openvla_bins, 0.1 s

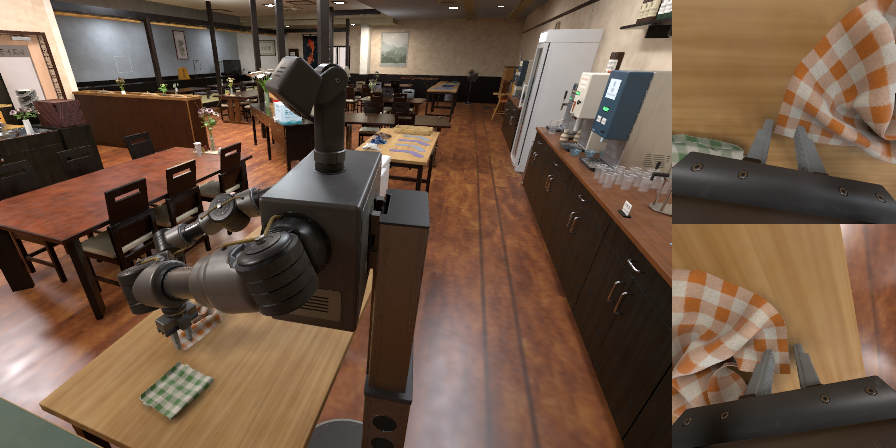R -558 300 1226, -1 89 45, -88 -22 42, 28. L -486 374 1068, 0 89 45, 53 -38 76, 30. Base. Camera 841, 0 -89 -45

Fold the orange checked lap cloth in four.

128 129 128 128 128 128 65 128 130 129 128 128 128 70 128 128 128
